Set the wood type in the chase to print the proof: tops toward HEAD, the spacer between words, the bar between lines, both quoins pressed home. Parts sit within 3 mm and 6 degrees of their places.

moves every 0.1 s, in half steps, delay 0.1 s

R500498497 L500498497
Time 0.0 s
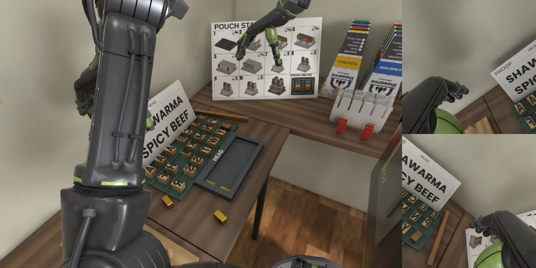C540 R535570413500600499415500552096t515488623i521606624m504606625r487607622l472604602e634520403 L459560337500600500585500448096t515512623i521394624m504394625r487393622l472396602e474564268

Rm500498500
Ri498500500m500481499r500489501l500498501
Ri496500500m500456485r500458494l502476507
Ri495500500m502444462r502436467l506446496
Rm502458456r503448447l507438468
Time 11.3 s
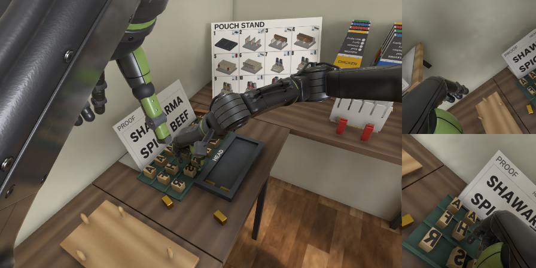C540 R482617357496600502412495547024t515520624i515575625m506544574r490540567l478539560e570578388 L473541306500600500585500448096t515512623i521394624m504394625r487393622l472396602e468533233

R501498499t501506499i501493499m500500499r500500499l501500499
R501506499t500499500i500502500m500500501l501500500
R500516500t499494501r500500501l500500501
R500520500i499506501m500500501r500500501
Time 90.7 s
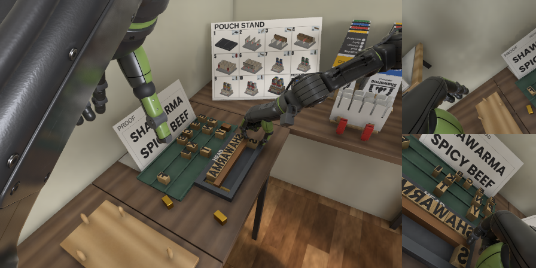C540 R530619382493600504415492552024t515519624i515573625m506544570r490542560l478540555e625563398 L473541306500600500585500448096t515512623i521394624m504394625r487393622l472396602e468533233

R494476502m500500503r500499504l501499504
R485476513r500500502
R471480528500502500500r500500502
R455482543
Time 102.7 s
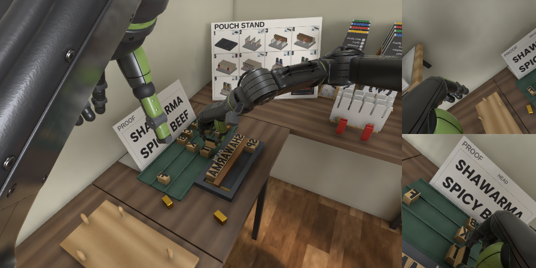C540 R500610373492600504413492548013t515526624i515565625m507543565r491540558l479541552e590573397 L473541306500600500585500448096t515512623i521394624m504394625r487393622l472396602e468533233

R591504494m500501498r499501499l500501499
R585508494500502500500
R575510495499504499500
R554514495499504499500m500501500r500501499
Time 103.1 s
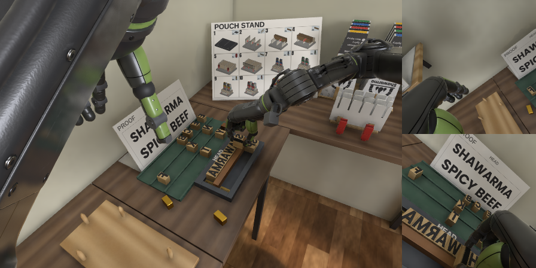C540 R519611372492600504414492550014t515526624i515565625m507544563r490541557l478542551e608569399 L473541306500600500585500448096t515512623i521394624m504394625r487393622l472396602e468533233

R531520496
R514516498
R506506498
R500500497
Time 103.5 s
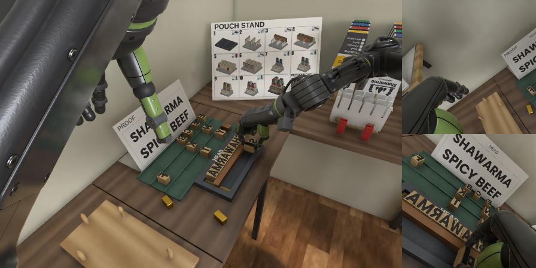C540 R526615372493600503415492551014t515526624i515565625m507545563r490542556l478542551e616568399 L473541306500600500585500448096t515512623i521394624m504394625r487393622l472396602e468533233

hold
hold
R500506503
R498512507
R497510508
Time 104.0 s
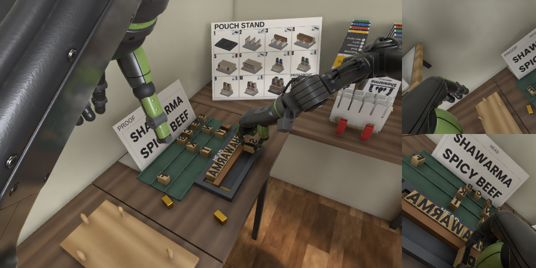C540 R525616372493600503414492551014t515526624i515565625m507545563r490542556l478542551e616568399 L473541306500600500585500448096t515512623i521394624m504394625r487393622l472396602e468533233

R495506510500502500500
R498506507
R502506506
R505506503
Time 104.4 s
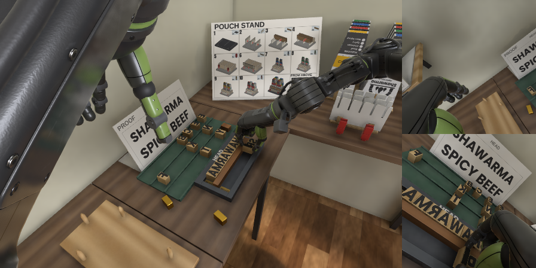C540 R525618374493600503415493552014t515525624i515565625m507545563r490542556l478542551e616569399 L473541306500600500585500448096t515512623i521394624m504394625r487393622l472396602e468533233

R506504500
R503502497
R503500497
hold
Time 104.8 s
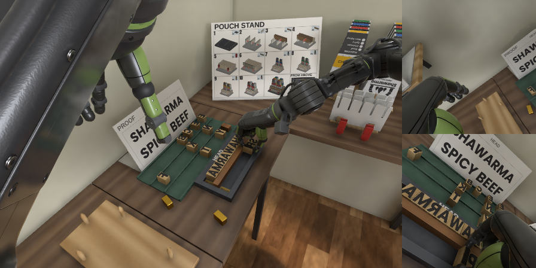C540 R525619374493600503415492552014t515525624i515565625m507545563r490542556l478542551e617569399 L473541306500600500585500448096t515512623i521394624m504394625r487393622l472396602e468533233

hold
Rt500515497i502487497r500501500
Rt500505499i501495499
Rt500499500i500501500r500499500
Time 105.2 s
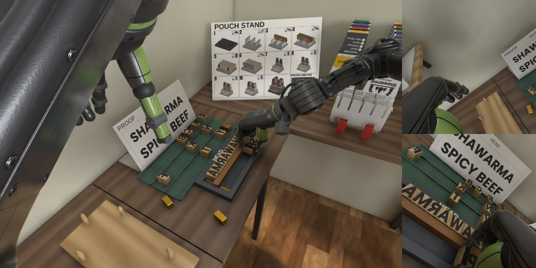C540 R525619374493600503415492552014t515525624i515565625m507545563r490542556l478542551e617569399 L473541306500600500585500448096t515512623i521394624m504394625r487393622l472396602e468533233

Rt500497500i500503500r500499500
Rt500495500i500505500
Rt500493500i500509500m500499505r500500503l501498502
Rt500495500i500510500m500499506r500499504l500499503
